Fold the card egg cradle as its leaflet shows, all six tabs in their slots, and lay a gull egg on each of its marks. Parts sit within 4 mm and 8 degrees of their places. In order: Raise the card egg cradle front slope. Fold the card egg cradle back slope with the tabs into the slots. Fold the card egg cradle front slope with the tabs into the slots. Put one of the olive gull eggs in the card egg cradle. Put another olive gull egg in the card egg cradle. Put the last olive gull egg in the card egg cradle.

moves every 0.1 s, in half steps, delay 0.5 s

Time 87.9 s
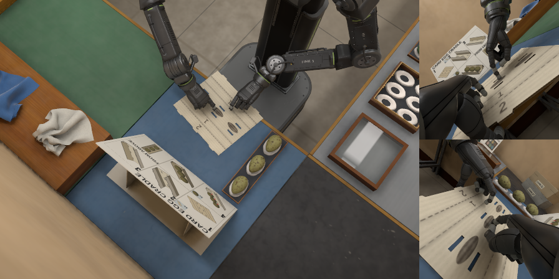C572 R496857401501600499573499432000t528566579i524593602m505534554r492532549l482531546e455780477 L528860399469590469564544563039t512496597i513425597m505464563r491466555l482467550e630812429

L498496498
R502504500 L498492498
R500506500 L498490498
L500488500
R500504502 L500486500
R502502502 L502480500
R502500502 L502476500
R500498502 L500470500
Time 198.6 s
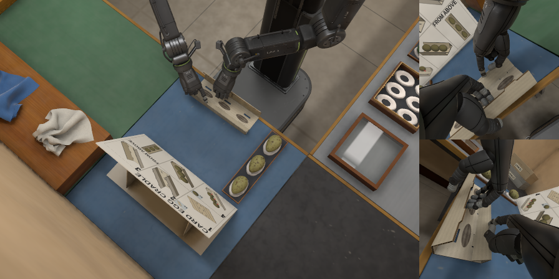C572 R490851410501600499549498413000t528565579i526595601m505534554r492532549l482531546e457761484 L515846412518596523559471575032t513483604i517439606m503439605r489437602l477436592e596794436

Ri499496501 Le484456363
Ri498494501 Le474446371
Ri499495502 Le467444386
L506502496
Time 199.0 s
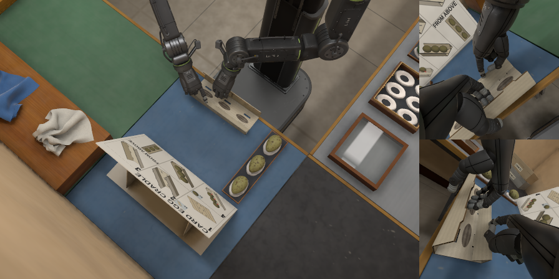C572 R490851410501600499549499413000t528565579i525595601m505534554r492532549l482531546e457761484 L515846412517596522559472575032t513483604i517439606m503438605r489437602l477436592e597792420

Ri499493503
Ri499494502 L506500498
hold
Ri499493502
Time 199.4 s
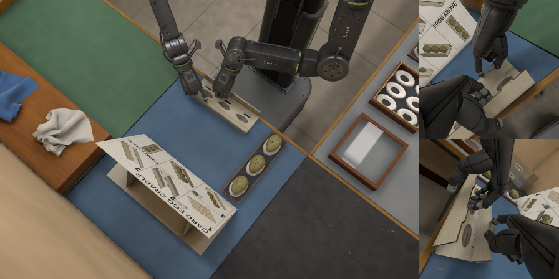C572 R490851410501600499549499413000t528565579i524595600m505534554r492532549l482531546e457761483 L515846412517596522559472575032t513483604i517439606m503438605r489437602l477436592e594786401

hold
Ri499491503
Ri499491504 Lt500499500i500501500m500501500r500501500
Ri498491504 Lt500494500i500506500m500505500r500505500l500505500
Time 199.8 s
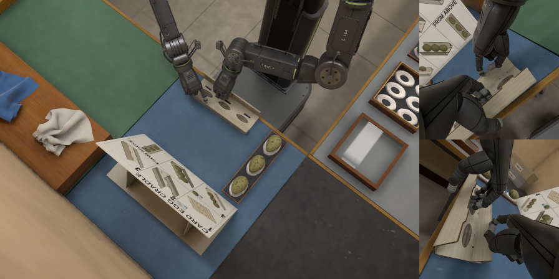C572 R490851410501600499549499413000t528565579i524595600m505534554r492532549l482531546e457761484 L516846412518596523559471575032t513483604i517439606m503438605r489437602l477436592e593783396

Ri498492503
Ri498491503 Li500506500m500505500r500505500l500505500
Lt500496500i500506500m500505500r500505500l500505500
Ri498490503 Lt500496500i500506500m500505500r500505500l500505500
